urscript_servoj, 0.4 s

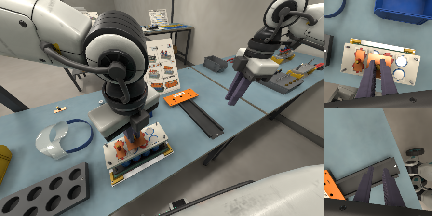R joints 122 74 -103 112 -75 104 -31, 380 -371 150, 0 -1 -100, -93 36 0, 22. L joints 128 10 -103 114 -66 79 -53, 337 13 131, 17 11 -98, 50 -86 0, 11. Torso joints 306. Base. Camera 148 -23 427, 68 -20 -71, -28 -96 0
servoj([2.1374, 1.2918, -1.7969, 1.9469, -1.3157, 1.8142, -0.5362]) # right
rq_move(212) # right
servoj([2.2334, 0.1725, -1.7922, 1.9853, -1.1550, 1.3808, -0.9286]) # left
rq_move(233) # left
set_torso([0.306])
set_base([0.000, 0.000, 0.0000])

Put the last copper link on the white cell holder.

servoj([2.2262, 0.1736, -1.7968, 1.9912, -1.1655, 1.3710, -0.9234]) # left
rq_move(255) # left
set_base([0.000, 0.000, 0.0003])
